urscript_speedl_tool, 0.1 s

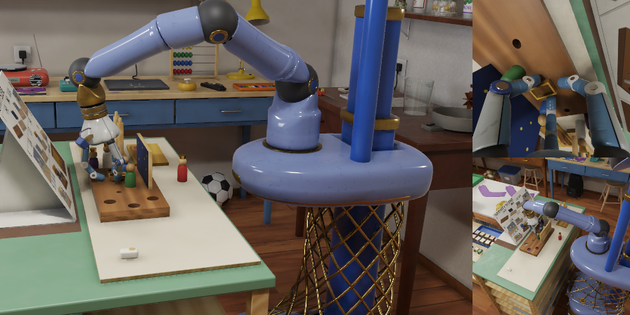R -289 471 1366, 19 98 6, -73 10 68, 35, tips 0 -28 146, 17 10 144, -24 14 146. Base. Camera 521, 1 29 96, 100 -4 0

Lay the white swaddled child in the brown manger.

speedl(in_tool([-0.005, -0.003, -0.033, 0.00, 0.00, 0.00]), a=5)
rq_move(185)
set_thumb([0.000, 0.000, 0.000])
set_index([0.010, 0.002, 0.003])
set_middle([0.000, 0.000, 0.000])
set_base([0.000, 0.000, 0.00])
